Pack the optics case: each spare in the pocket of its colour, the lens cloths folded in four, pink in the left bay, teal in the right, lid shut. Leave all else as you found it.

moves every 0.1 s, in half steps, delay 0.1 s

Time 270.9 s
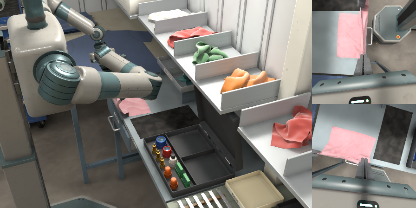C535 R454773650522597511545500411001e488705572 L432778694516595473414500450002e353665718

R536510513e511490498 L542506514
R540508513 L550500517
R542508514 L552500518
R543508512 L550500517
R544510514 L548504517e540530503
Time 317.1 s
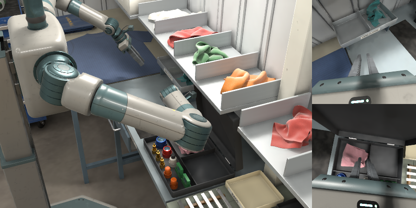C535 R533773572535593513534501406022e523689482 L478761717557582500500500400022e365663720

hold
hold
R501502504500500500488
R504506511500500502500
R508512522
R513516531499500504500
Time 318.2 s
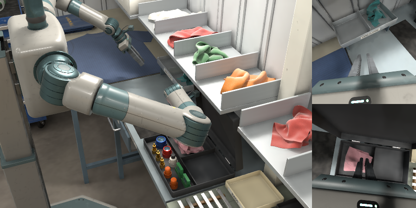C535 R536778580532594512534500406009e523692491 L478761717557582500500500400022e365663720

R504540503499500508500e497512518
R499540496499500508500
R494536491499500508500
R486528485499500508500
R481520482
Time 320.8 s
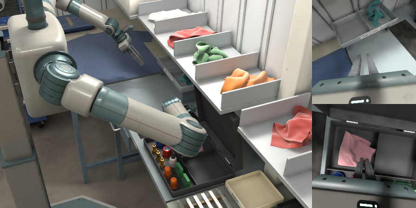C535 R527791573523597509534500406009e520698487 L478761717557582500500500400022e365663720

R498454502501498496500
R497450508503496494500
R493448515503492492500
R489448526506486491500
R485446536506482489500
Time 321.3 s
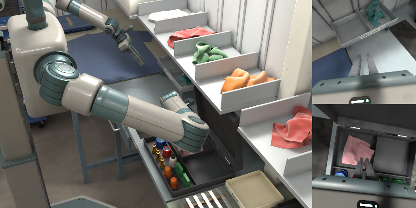C535 R527782575527596511536501407009e522694487 L478760717557582500500500400022e365663720

R486446542506480489500
R484448544504480489500
R485454540504484491500e511478528
R488464532503486492500
R492476519
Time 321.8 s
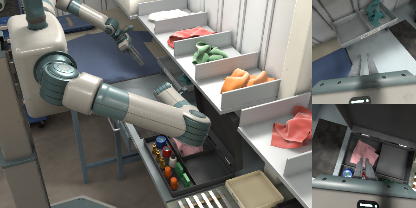C535 R524773583532593517548500412009e524690491 L478760717557582500500500400022e365663720

hold
hold
hold
hold
R495490507503496496531 L508494487500498498540
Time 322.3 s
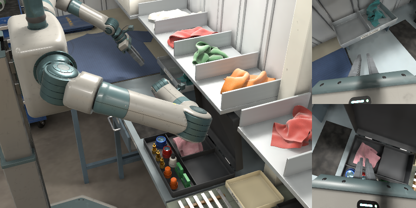C535 R523771585532593519550500413009e524689492 L478760717557582500500500400022e365663720

R489482518505490495500 L517490475501494496540
R480472533508482491500 L533484455501490494540
R474462544510476490500 L543478443501486492500
R468456553510472488500 L553476434502482490500e550512505
R465454557513470486500 L557474431502482488500
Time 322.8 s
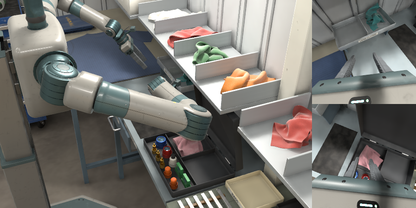C535 R520766591534590527559501420040e525688494 L484758709560580504507500400070e369665721

R463454558513470486500e507484528 L557474431502482488500
R463454558513470486500 L558474429500482488500
R463454560513472486500 L557476431500482488500
R466456561513474486500 L557476433500482490500
R470460566515476486500 L557480435502484490500
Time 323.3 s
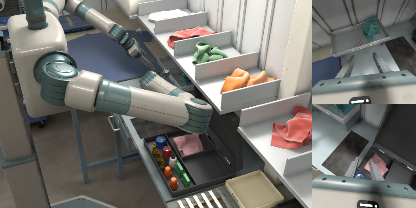C535 R513757603536584540574501433040e526686500 L495754697565575512519500402070e380669721

R471466568515480486500 L558482437501484492500
R473468570516482489500e496506542 L556486437503484492500
R473470570516484489500e496506544 L556488441501486494500
R475470571516486489500e496506544 L556488441501486494500
R477472571516486489500e494508544 L555490445501486494500
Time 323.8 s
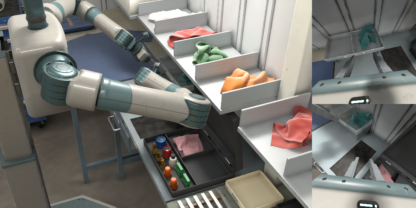C535 R509752616537577553582501442040e525687508 L506752686566572520529499404070e396675719

R479476561514488490500e493510537 L548490450503488494500
R483480550512490492500e495508530 L538492460503490496500
R488486530 L523494474
hold
hold
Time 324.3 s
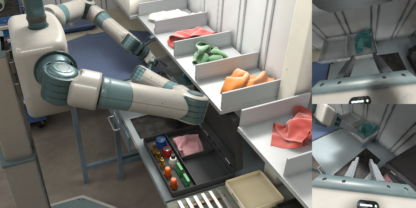C535 R506748626537571560585500447040e524688514 L513751679566571524535500406070e407679716

L501496496
hold
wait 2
L504500503500500500492
L509504508
L517510517
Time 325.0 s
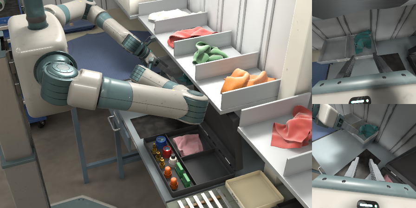C535 R506748626537571560585500447040e524688514 L514751679566571524535500406062e407679716

L522516522e511498498
L528518527
L529518530
L529518530
L529518532
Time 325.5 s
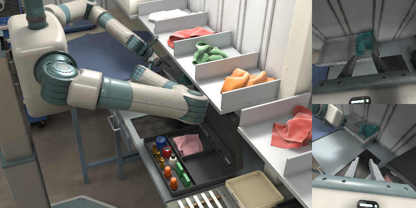C535 R506748626537571560585500447040e524688514 L519754684566571524535500406062e409679715

L529518530
L529518530
L524514525
L519510518
L512506510
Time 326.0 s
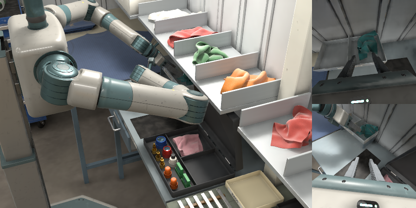C535 R506748626537571560585500447040e524688514 L524758690566571524535500406062e411680715

L505502505
hold
hold
hold
hold
L502502500500500500474
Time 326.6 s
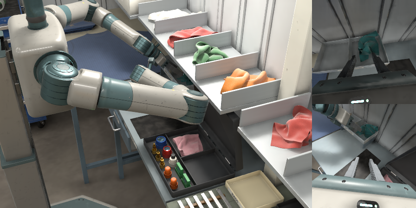C535 R506748626537571560585500447040e524688514 L525759691566571524535500406062e411681714

L504508503
L507516507500500502500
L508522510
L510528510499500504500e520504493
L512530512
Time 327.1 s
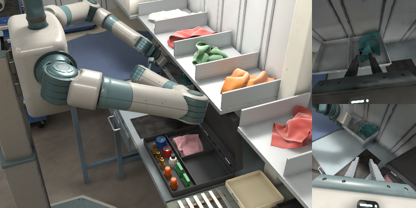C535 R506748626537571560585500447040e524688514 L527762693566571524535500406036e413682714

L512530512
L512528512500500502500
L510526510
L509524508500500502500
L506520503
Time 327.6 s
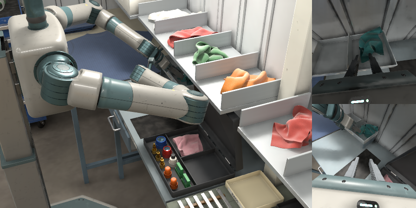C535 R506748626537571560585500447040e524688514 L529768695565573524535500406036e415683712

L504518501
L504512499
L502508498
L502504498
hold
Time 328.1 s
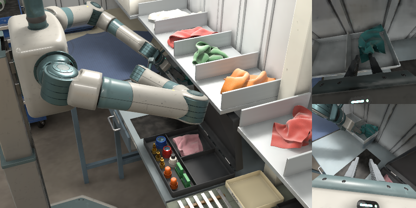C535 R506748626537571560585500447040e524688514 L530771696564573524535500406036e417685712

hold
L498498498
hold
hold
L498500498
L498502498
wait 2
L498502498500500500492
hold
L498502498500500502494
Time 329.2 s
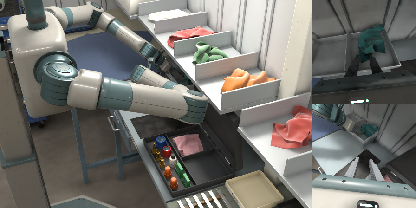C535 R506748626537571560585500447040e524688514 L530771696565573524535500406028e416685711

hold
hold
hold
hold
L498502500500500500492
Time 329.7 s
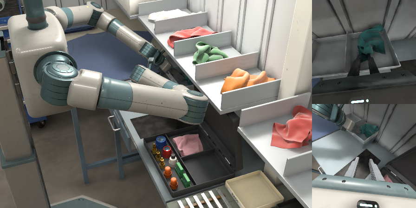C535 R506748626537571560585500447040e524688514 L530771696564573523535499406026e417685711

hold
L496502499500500500496
hold
hold
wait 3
L498502500502500502494
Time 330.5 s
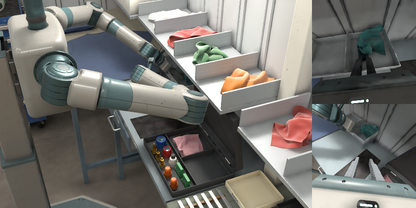C535 R506748626537571560585500447040e524688514 L530771696565573523534499406014e416685712

hold
L498502500502500502497
hold
L498502498500500500497
hold
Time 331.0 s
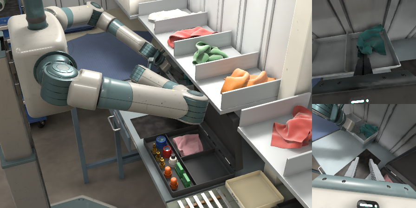C535 R506748626537571560585500447040e524688514 L530771696565573523534500406002e417685711

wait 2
L496496497
L494490497
L492480497
L491470496
L489462494502500498500e495480507
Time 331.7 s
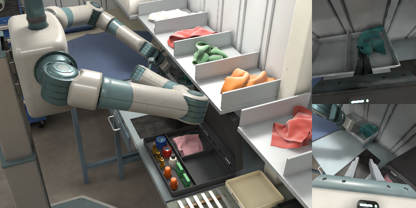C535 R506748626537571560585500447040e524688514 L529770696564573523534499406002e416684712

L487460494
L483458491503500496500
L477458492
L470456488
L464454487500500498500
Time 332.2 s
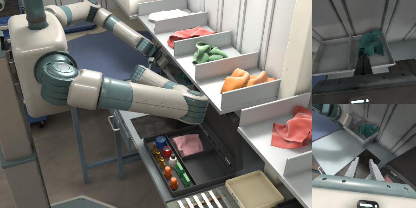C535 R506748626537571560585500447040e524688514 L526762694566572524534500406002e412681714

L458452484500500498500
R496498497 L454452483
R494500497502498498500 L450450483500502498500
R491502496504496499500 L446450484500504500500
R486506497504494499500 L442450483500508502500e450466517
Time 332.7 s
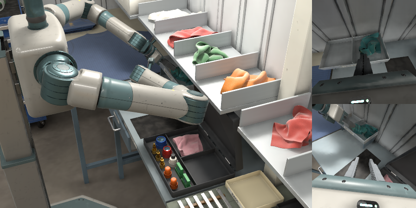C535 R505748626537570561585500448040e524689513 L518753692566571524534500406002e404677717

R482506497504492499500 L438450483500510502500e446464517
R480508498505490497500 L436450482499512504500e444458516
R478508496507490497500 L434450482499512504500
R478508496507490497500 L434448482499514504500
R478508496507490497500 L434450482499514504500
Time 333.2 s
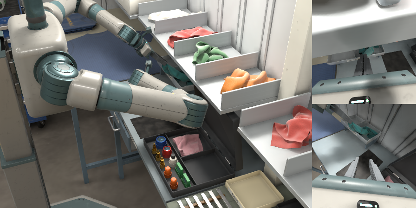C535 R502750626534568565588501453040e523692511 L506744689567572519527500404002e392670720

R478506498507490497500 L434448484499514504500
R478506498507490497500 L432450483499514504500
R480506498505490497500 L432450485499516506500
R480506496505490497500 L433452488499520508500
R482506497505490497500 L432454492500524510500
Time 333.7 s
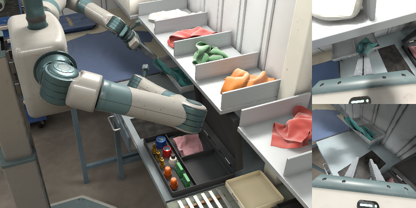C535 R498752626531565570591501459040e522695509 L493735687566574512517500402002e378664722

R482506497507490497500 L434456494500528510500
R482506497506490499500 L434456496502530513500
R484506497504492499500 L433456498502532513500
R484506497504492499500e499502492 L433456498502532513500
R484506497504492499500 L435456498502532513500
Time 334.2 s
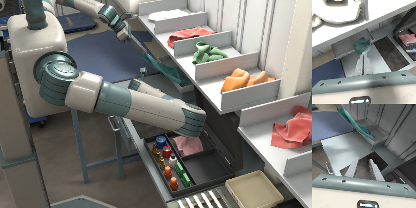C535 R495753626527562573593501464040e522697506 L480727686561579500498502400002e362659720

R484504497504492499500 L435456498502532513500
R484504497504492499500 L435454500501534514500
R484504497504492499500 L433454500501534514500
R484506497506490499500 L433454500501534514500
R482506497506490499500 L431456500502534513500
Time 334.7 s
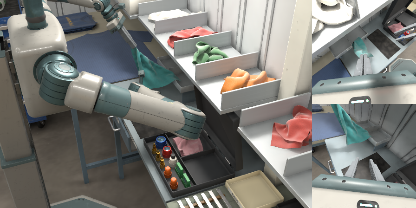C535 R492754626524560577595501470040e521698504 L468719687552584489477502403002e350656717

R485506495505492497500 L433458500502532513500
R487504496504492499500 L441464499500528512500
R488502498 L453470500500524510500
L470480499
L484488497
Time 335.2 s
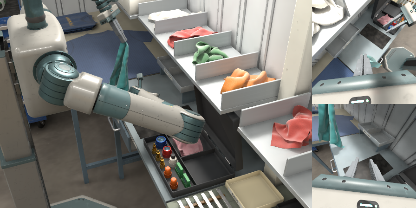C535 R490756626521557579597501474040e520700502 L457712688544588481460500409002e344656715

hold
hold
hold
hold
hold
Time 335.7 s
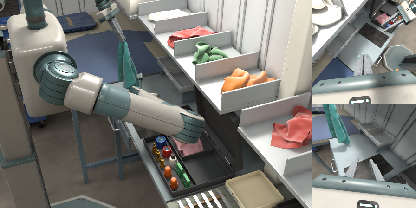C535 R490756626520557579597501474040e520700502 L456712687543588480458500409002e344656715

hold
hold
hold
hold
hold
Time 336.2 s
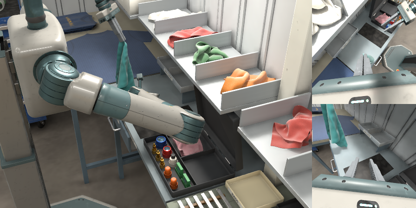C535 R490756626520557579597501474040e520700502 L456712687543588480458500409002e344656715

hold
hold
hold
hold
hold
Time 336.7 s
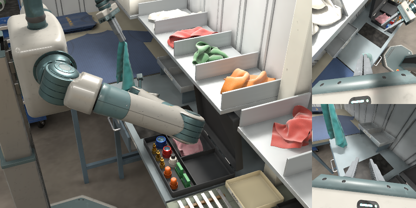C535 R490756626520557579597501474040e520700502 L456712687543588480458500409002e344656715

hold
hold
hold
hold
hold
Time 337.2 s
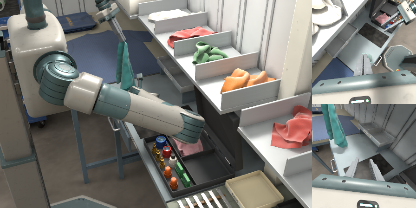C535 R490756626520557579597501474040e520700502 L456712687543588480458500409002e344656715

hold
hold
hold
hold
hold
